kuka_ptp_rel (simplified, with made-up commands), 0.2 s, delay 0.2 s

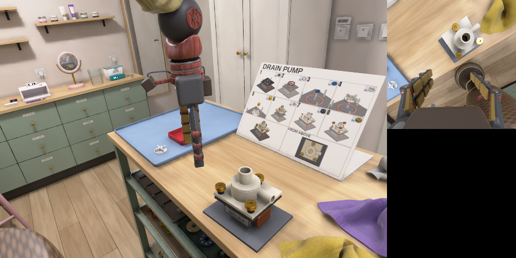R joints -3 4 26 107 0 43 35, 510 25 181, 0 0 -100, -53 -84 -1, 102. Torso joints 255. Camera 209 -385 466, 54 73 -42, 77 -63 -11

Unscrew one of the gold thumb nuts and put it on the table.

PTP_REL {A1 1.79, A2 1.99, A3 0.59, A4 -1.24, A5 0.11, A6 -0.90, A7 12.50}
GRIP(43.8)
